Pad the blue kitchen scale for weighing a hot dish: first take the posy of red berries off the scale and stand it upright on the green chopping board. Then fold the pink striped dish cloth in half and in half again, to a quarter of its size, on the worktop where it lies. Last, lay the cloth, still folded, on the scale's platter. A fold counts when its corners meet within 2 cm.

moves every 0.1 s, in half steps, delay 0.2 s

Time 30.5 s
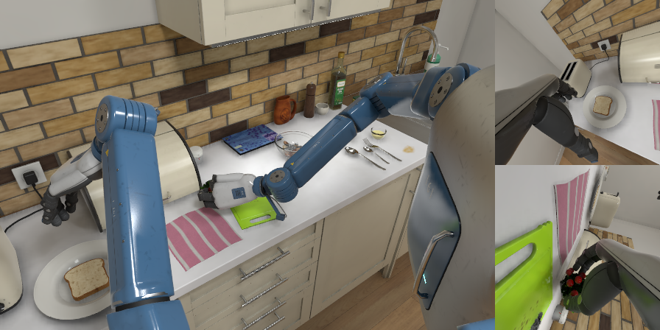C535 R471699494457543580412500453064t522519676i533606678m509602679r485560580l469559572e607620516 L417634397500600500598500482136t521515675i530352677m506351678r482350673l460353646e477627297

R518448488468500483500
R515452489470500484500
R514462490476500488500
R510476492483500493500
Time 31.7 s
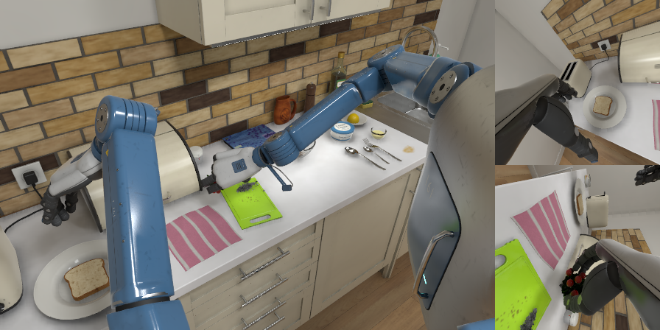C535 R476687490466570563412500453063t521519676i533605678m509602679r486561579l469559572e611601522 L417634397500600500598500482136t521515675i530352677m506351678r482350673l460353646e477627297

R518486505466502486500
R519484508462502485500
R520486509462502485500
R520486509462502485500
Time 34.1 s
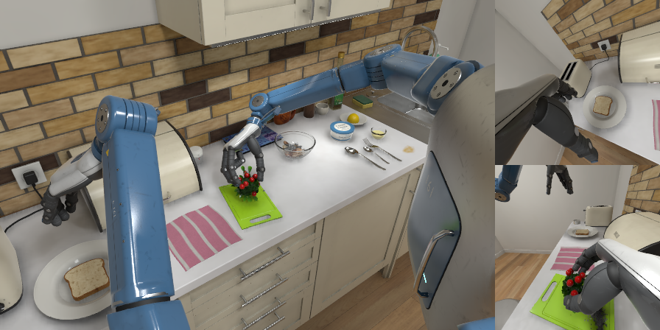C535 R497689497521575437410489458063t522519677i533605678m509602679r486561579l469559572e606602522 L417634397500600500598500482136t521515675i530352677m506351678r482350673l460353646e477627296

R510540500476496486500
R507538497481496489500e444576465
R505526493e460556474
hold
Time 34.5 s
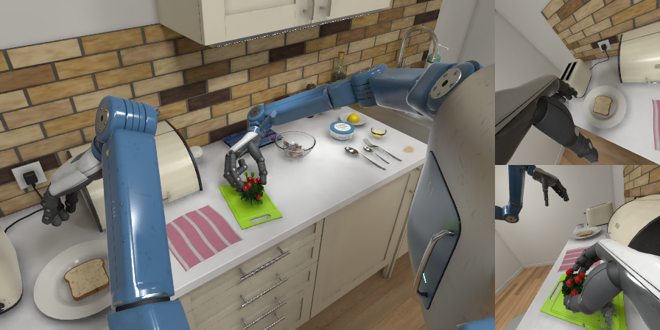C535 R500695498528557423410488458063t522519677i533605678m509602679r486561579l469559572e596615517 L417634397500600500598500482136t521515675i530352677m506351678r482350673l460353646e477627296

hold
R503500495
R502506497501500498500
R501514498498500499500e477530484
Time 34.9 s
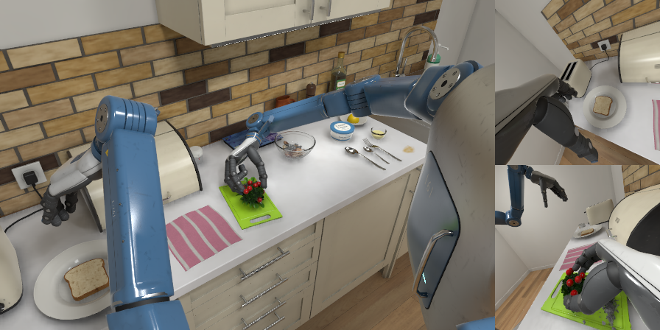C535 R500698498531552421410489458063t522519677i533605678m509602679r486561579l469559572e593621515 L417634397500600500598500482136t521515675i530352677m506351678r482350673l460353646e477627296

R500518500497500498500e473538479
R501520498e473538479
R505514496t496517498i501497500m499484494
R506508495
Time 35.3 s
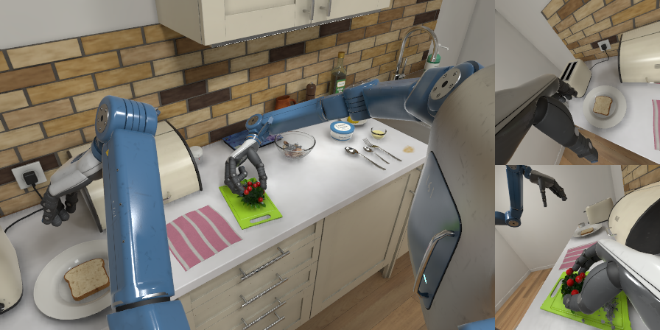C535 R500700498531551420410489458061t524520677i533604678m509601679r486561579l469559572e591624513 L417634397500600500598500482136t521515675i530352677m506351678r482350673l460353646e477627296

R506504495502498501500t494517498m499486495
hold
hold
Rt494517498m499484494
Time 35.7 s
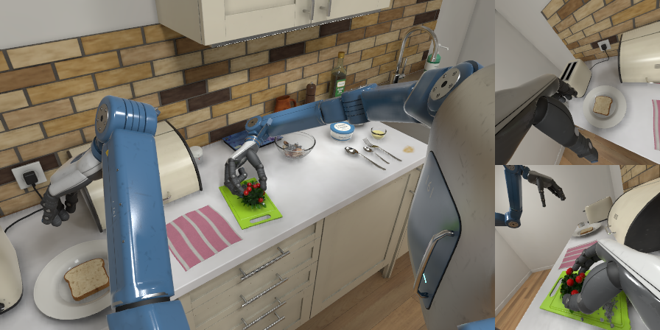C535 R500701498532549419410489458061t525520677i534604677m509602679r486561579l469559572e590626512 L417634397500600500598500482136t521515675i530352677m506351678r482350673l460353646e477627296

hold
Rt497508499i500499500m500492497
R505500496t501500500i500500501m500500501
Rt500499500i500501500m500501500
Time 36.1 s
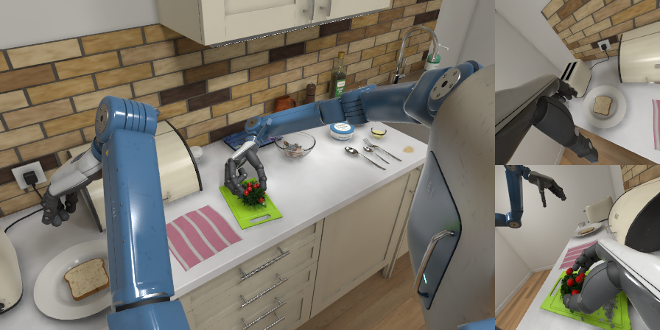C535 R500701498532549419410489458061t524520677i534604677m509602679r486561579l469559572e590627512 L417634397500600500598500482136t521515675i530352677m506351678r482350673l460353646e477627296

R507498497i500501500
Rt499499500m500500499
Rt499498500i500502500m500500499
R504498498t499494500i500506500m499504499r500500501l500500501
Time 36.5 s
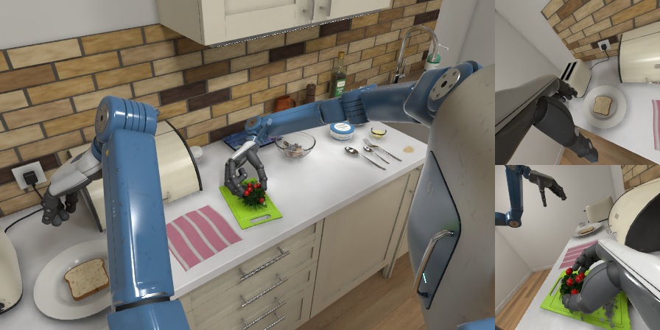C535 R500701498532550419410489458064t526519677i534605678m509604680r486561579l469559572e590626512 L417634397500600500598500482136t521515675i530352677m506351678r482350673l460353646e477627296

R504498498t497491499i500511500m499511498r500499502l500499502
R504498498t496488499i500514500m499519498r500497509l501497507
Rt497491500i500511500m500515499r500498506l501498504
R504496498t499493500i500509500m501510500l501498507
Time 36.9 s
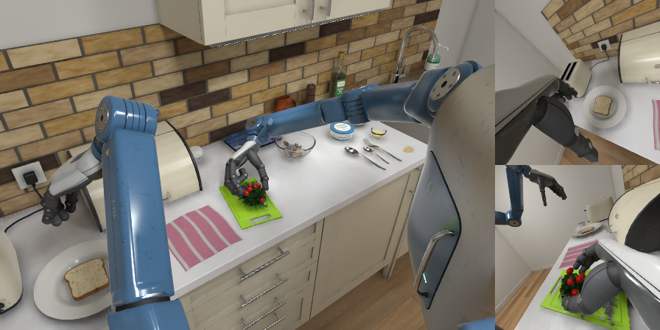C535 R500701498532550420410489457076t524514677i534612678m508610679r486560580l469559573e591626512 L417634397500600500598500482136t521515675i530352677m506351678r482350673l460353646e477627296

Rt500493500i500509500m501508500r500500503l501499506
R503486500502502501500t500491500i500510500m500509500
R499466504506502502500t500494500m500506500r500500503
R498448510509502504500t500499500r500500503l500500501
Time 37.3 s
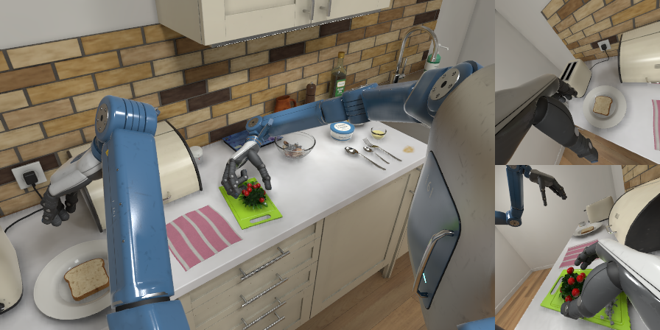C535 R501701498532550420410489457103t522502676i534627678m509627678r486558588l469556582e591626512 L417634397500600500598500482136t521515675i530352677m506351678r482350673l460353646e477627296

R493440510511500505500t500502500r500500503
R495444507513502506500t500503500
R496454499519502508500r500499502
R498464496528504510500
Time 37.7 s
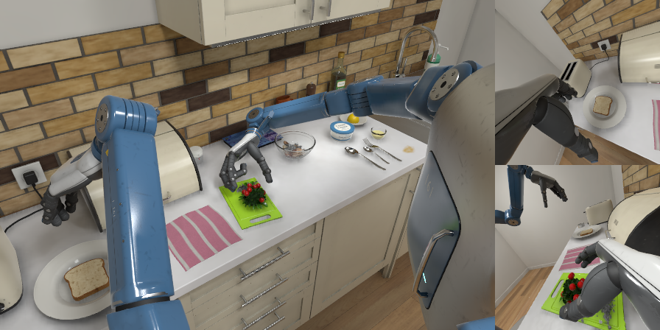C535 R500694500530555422410490457114t521498676i534633678m509633678r486558592l469556584e595620515 L417634397500600500598500482136t521515675i530352677m506351678r482350673l460353646e477627296

R499468492534504511500
R499466492537504514500
R498466489537504516500
R498466486537504516500
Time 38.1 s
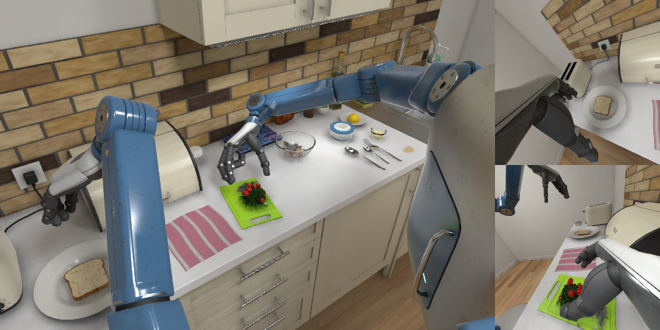C535 R498687501526569433410492457112t522500676i534633678m509633678r486557594l469556584e604609520 L417634397500600499598500482136t521515675i530352677m506351678r482350673l460353646e477627296

R498466486538506515500
R498468486538506515500
R498470486537504514500
R500474486532504513500
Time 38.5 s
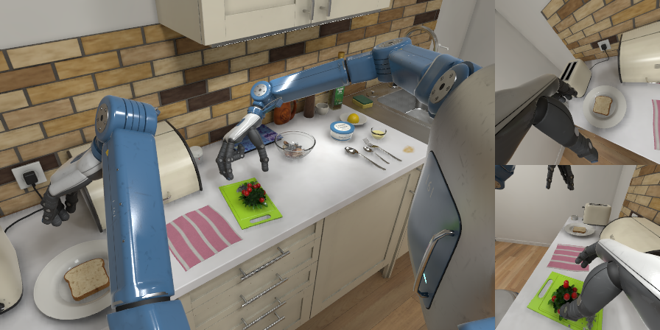C535 R497683500517586453410495458112t522500676i534633678m509633678r486557594l469556584e613593523 L417634397500600499598500482136t521515675i530352677m506351678r482350673l460353646e477627296

R499478487526502511500
R501484491516502509500
hold
hold
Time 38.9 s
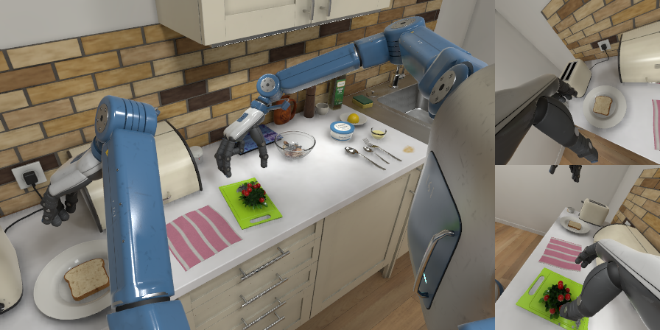C535 R496679499509596474409497459112t522500676i534633678m509633678r486557594l469556584e619580524 L417634397500600500598500482136t521515675i530352677m506351678r482350673l460353646e477627296

hold
R501498498500500500500
hold
hold
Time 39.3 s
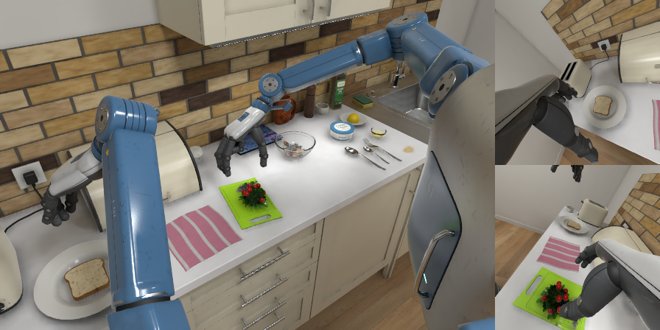C535 R496678499507597476409496459112t522500676i534633678m509633678r486557594l469556584e620578524 L417634397500600499598500482136t521515675i530352677m506351678r482350673l460353646e477627296

hold
Li499500500m500509500r500502500
Li496500500m500537493r500528500l501511505
Li493500500m501571466r501573481l505550508
Li493500499m503570436r503585438l510584479
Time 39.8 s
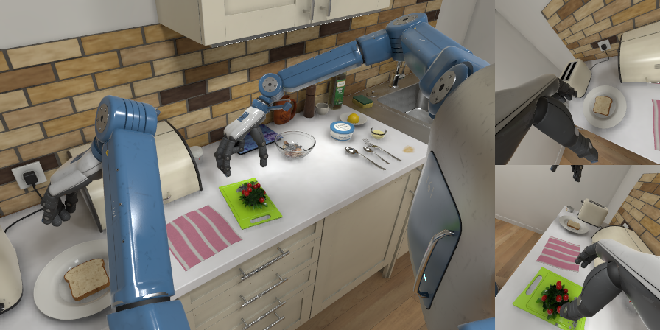C535 R496678499507597476409496459112t522500676i534633678m509633678r486557594l469556584e620578524 L417634397500600500598500482136t521515675i529352677m506359678r482353673l460354646e477627296

Lm503539446r503552428l509572439
Lm502511473r502515454l508530440
Lm500503490r501501487l500501467
Lm500501493r501500497l500499489
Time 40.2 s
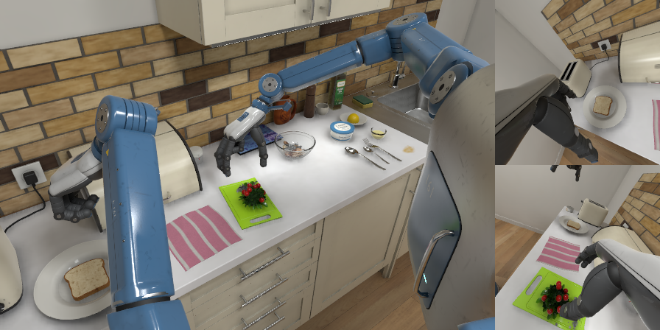C535 R496678499507597476409496459112t522500676i534633678m509633678r486557594l469556584e620578524 L417634397500600500598500482098t521516675i521356678m508437614r485443604l471446606e477627296

Lr500500497l500500494
Rt500498501i498502501m499492499 Lr500500497l500500497
Rt500494501i495507501m498462487 Lr500500497l500500498
Rt500489499i491511499m498442462
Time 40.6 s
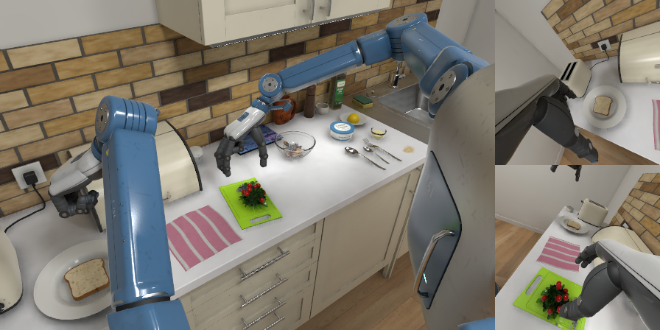C535 R496678499507597476409496459112t522499676i534634678m509633678r486557594l469556584e620578524 L417634397500600499598500482097t521516675i521357678m509438606r486444597l470444585e477627296

Rt500488498i491511498m500446444 Lr500499498
Ri494507498m503472447
hold
Ri499500500m501498488
